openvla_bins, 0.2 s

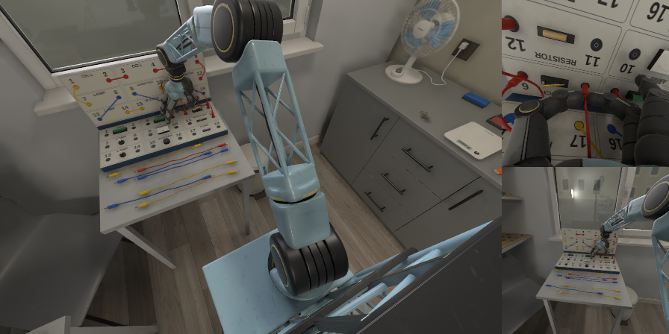R -321 -279 1003, -11 49 86, -83 44 -36, 4, tips 0 -15 158, 30 95 176, 0 12 160, -30 95 176. Base. Camera 692, 0 -60 -80

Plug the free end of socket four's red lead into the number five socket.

128 129 129 128 128 128 0 128 128 128 128 128 128 128 128 128 128 128 128 128 128 128
